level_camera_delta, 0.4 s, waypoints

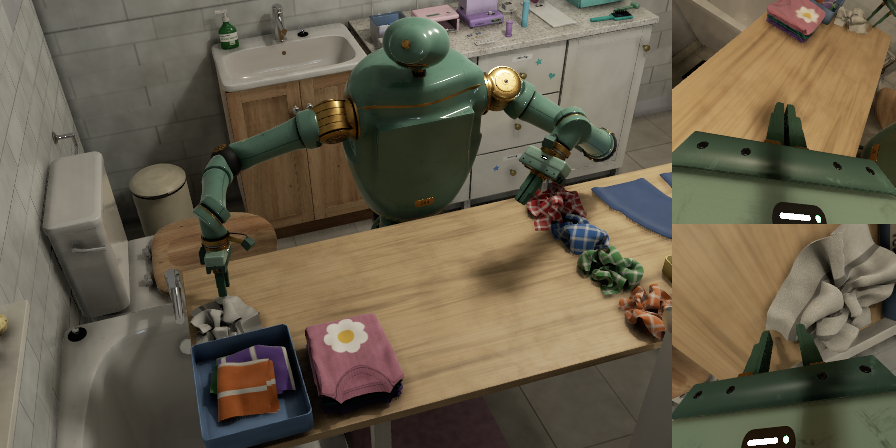R -370 1189 1286, 0 98 -18, 1 -18 -98, 34. L 379 1016 1359, -61 65 -46, -61 0 80, 3. Base. Camera 1243, -4 62 79, 100 7 0

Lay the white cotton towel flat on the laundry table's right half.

R497504498510492499500 L500500500500500500504 B500500500
